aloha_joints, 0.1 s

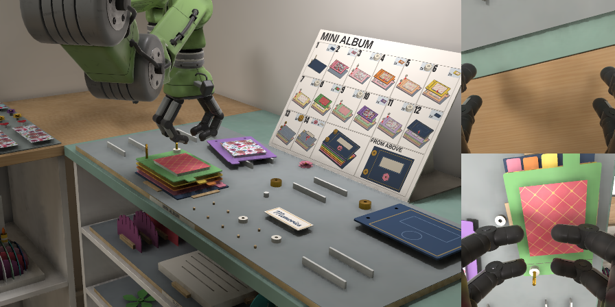R joints -41 2 39 65 131 133 -2, 422 98 892, 0 1 -100, -100 10 0, 23, tips 18 -20 131, 18 19 131, -18 20 130, -18 -20 131. L joints 29 36 24 30 35 -109 -11, 576 477 887, 0 0 -100, -96 28 0, 122, tips 18 69 147, 18 -69 146, -18 -69 147, -18 69 147. Torso joints 782. Base. Camera -225 -936 1277, 55 77 -32, 81 -58 1
[0.513, 0.629, 0.419, 0.517, 0.614, -1.906, -0.186, 0.97, 0.018, 0.069, 0.147, 0.018, -0.069, 0.146, -0.018, -0.069, 0.147, -0.018, 0.069, 0.147, -0.712, 0.032, 0.686, 1.127, 2.291, 2.319, -0.041, 0.18, 0.018, -0.020, 0.131, 0.018, 0.019, 0.131, -0.018, 0.020, 0.130, -0.018, -0.020, 0.131, 0.782, 0.000, 0.000, 0.000]

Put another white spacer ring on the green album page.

[0.514, 0.629, 0.418, 0.518, 0.613, -1.904, -0.188, 0.97, 0.018, 0.069, 0.147, 0.018, -0.069, 0.146, -0.018, -0.068, 0.146, -0.018, 0.069, 0.146, -0.630, -0.134, 0.780, 1.222, 2.249, 2.379, -0.192, 0.18, 0.018, -0.020, 0.131, 0.018, 0.019, 0.131, -0.018, 0.019, 0.130, -0.018, -0.019, 0.130, 0.782, 0.000, 0.000, 0.000]
